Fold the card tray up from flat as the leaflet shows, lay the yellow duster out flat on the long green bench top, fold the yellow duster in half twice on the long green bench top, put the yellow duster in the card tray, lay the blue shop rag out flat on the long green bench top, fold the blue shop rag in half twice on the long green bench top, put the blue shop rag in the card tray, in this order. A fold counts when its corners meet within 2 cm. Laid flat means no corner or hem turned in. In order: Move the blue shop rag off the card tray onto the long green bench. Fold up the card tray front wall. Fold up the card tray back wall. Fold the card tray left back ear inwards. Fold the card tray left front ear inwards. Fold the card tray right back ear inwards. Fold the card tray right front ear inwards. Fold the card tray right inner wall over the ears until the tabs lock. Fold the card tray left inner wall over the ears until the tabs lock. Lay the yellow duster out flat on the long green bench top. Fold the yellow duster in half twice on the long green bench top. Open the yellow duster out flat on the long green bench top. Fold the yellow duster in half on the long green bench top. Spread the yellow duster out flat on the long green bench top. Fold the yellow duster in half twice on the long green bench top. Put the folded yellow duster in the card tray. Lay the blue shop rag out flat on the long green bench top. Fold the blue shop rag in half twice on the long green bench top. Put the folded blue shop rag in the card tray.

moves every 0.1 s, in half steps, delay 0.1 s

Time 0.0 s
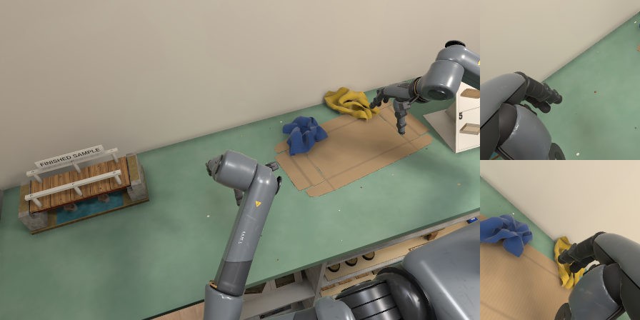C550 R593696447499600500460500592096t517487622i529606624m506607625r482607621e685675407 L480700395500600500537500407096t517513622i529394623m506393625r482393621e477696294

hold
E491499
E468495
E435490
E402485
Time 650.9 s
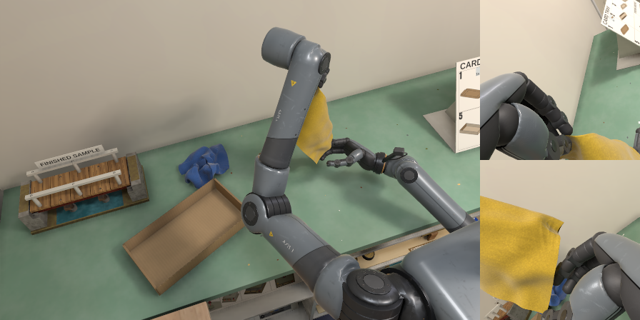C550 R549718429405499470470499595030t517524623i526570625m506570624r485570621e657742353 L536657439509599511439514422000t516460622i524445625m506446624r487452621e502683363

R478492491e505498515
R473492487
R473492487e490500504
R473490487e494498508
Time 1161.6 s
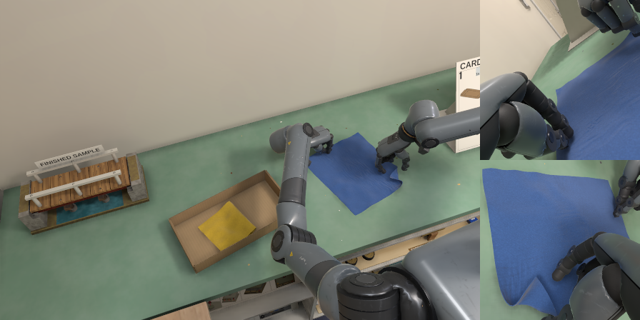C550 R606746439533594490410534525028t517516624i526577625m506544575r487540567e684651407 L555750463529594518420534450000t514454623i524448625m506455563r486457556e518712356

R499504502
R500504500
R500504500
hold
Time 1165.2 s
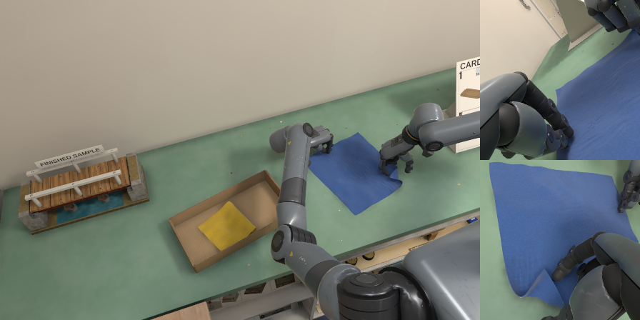C550 R609747438533594490410534525028t517516624i526577625m506544575r487540567e687651405 L555750463529594518420534450000t514454623i524448625m506455563r486457556e518712356

R510500496
R510500496
R512500496
R512500498
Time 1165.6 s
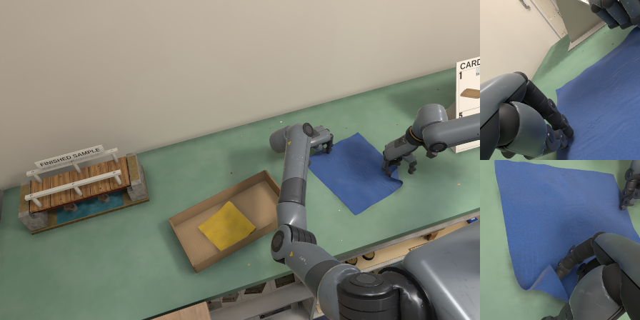C550 R611747437533594490410534525028t517516624i526577625m506544575r487540567e689651403 L555750463529594518420534450000t514454623i524448625m506455563r486457556e518712356

R512500498
R512502498
R512502498
R512500498
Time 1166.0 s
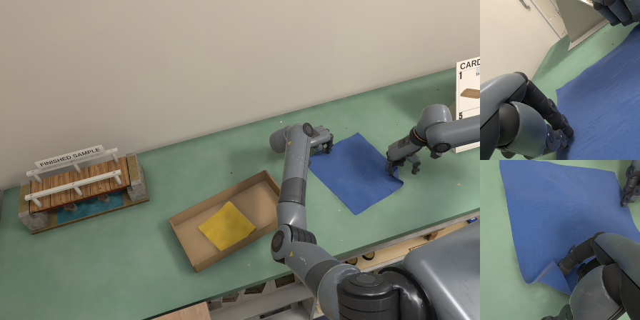C550 R613747436533594490410534525028t517516624i526577625m506544575r487540567e690650402 L555750463529594518420534450000t514454623i524448625m506455563r486457556e518712356

R510500498
R507500499
hold
hold
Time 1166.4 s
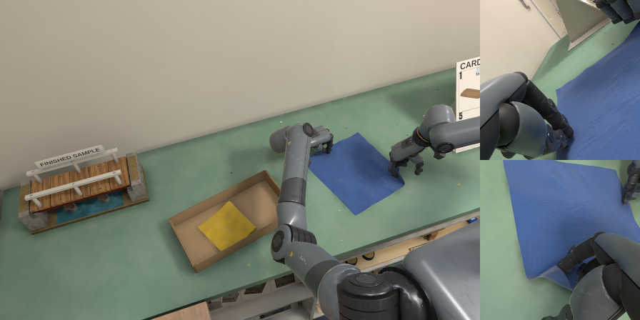C550 R616747436533594490410534525028t517516624i526577625m506544575r487540567e692650401 L555750463529594518420534450000t514454623i524448625m506455563r486457556e518712356

hold
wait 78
R505500498
R510500498
R512500498 L500504500
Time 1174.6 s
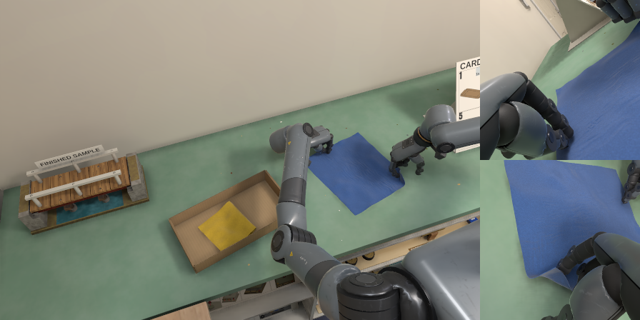C550 R616747436533594490410534525028t517516624i526577625m506544575r487540567e692650400 L555750463529594518420534450000t514454623i524448625m506455563r486457556e518712356

R512500498
R510500496
R510500496
R510500498
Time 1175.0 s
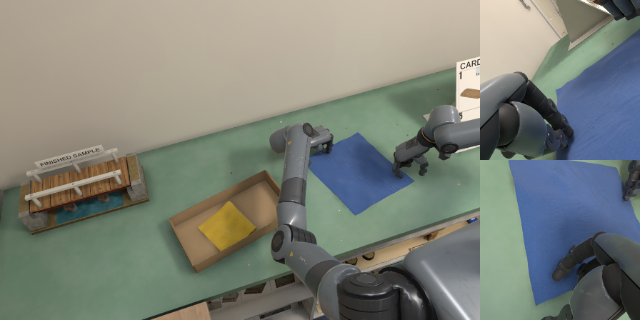C550 R619747435533594490410534525028t517516624i526577625m506544575r487540567e694650399 L555750463529594518420534450000t514454623i524448625m506455563r486457556e518712356

R512500498
R512500498
R512500498
R510502498
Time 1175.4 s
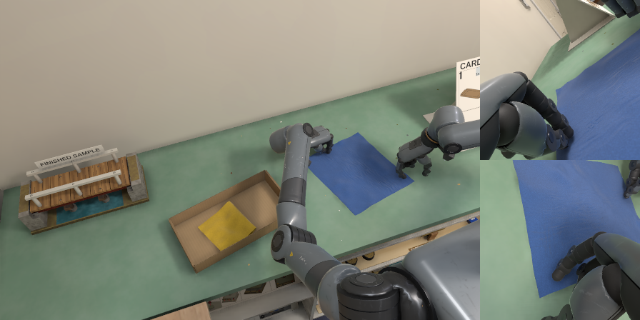C550 R621747434533594490410534525028t517516624i526577625m506544575r487540567e695650397 L555750463529594518420534450000t514454623i524448625m506455563r486457556e518712356

R510502498
R512500498
R512500496
R510500496
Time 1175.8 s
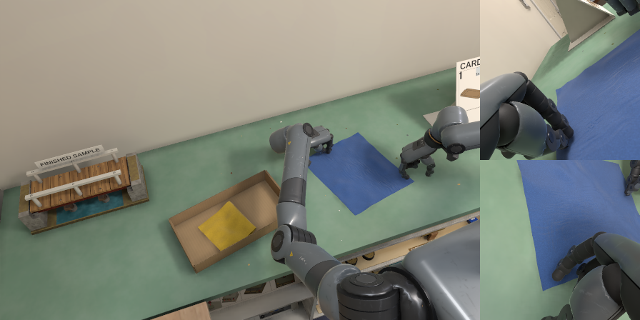C550 R623747434533594490410534525028t517516624i526577625m506544575r487540567e697649395 L555750463529594518420534450000t514454623i524448625m506455563r486457556e518712356

R510500498
R510500498
R510500498
R507500499
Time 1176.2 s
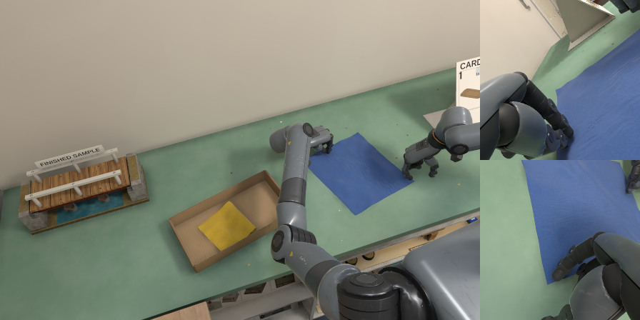C550 R626747433533594490410534525028t517516624i526577625m506544575r487540567e698649393 L555750463529594518420534450000t514454623i524448625m506455563r486457556e518712356

hold
hold
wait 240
L500502500
R500492500t500497500i500503500 L500490500t503497499i499505498m500500501r500501501
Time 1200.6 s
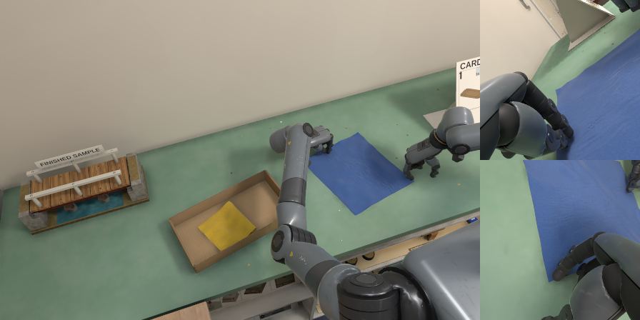C550 R626747433533594490410534525028t517516624i526577625m506544575r487540567e699649393 L555750463529594518420534450000t514454623i524448625m506455563r486457556e518712356

R499482502 L499474497500496500500t503511501i501493500m500501505r500502504
R497472503501504503500i500503500 L500462489497486501500t503518501i502478501m500501509r500503509
R492468503503506503500 L501462481493476501500t502523501i502478500m500501509
R485470509503510503500 L503472477493472501500t501520500i502483500m500500507r500500506
